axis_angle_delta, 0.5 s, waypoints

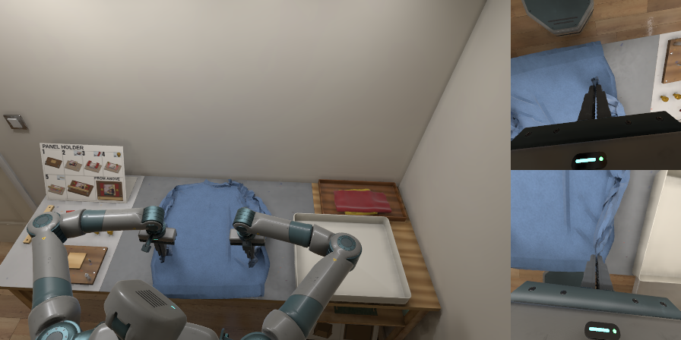R 541 -195 168, 9 -8 -99, -1 -100 8, 3. L 530 160 166, 9 8 -99, 0 100 8, 5. Base. Camera -168 -234 1349, 71 3 -70, 5 -100 2

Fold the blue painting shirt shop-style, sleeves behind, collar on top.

right position: -4.5 -0.1 -6.0; rotation: 0.60 -0.80 0.04 1.8
left position: -4.5 0.2 -6.0; rotation: -0.46 -0.89 -0.07 2.0; gripper: 0.3
base: 0.0 0.0 0.0
